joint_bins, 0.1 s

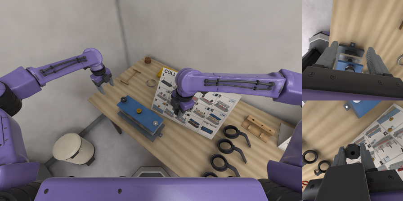R joints 111 46 70 123 -52 -94 -14, 403 -129 1020, 0 -1 -100, 90 43 0, 34. L joints 102 43 67 80 -51 -92 -62, 587 264 982, 0 0 -100, 83 -55 0, 66. Torso joints 807. Base. Head 0 55. Camera 122 0 1513, 57 0 -82, 0 -100 0

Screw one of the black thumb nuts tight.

124 114 128 122 124 133 135 67 128 128 128 128 128 128 128 179 127 128 128 128 128 128
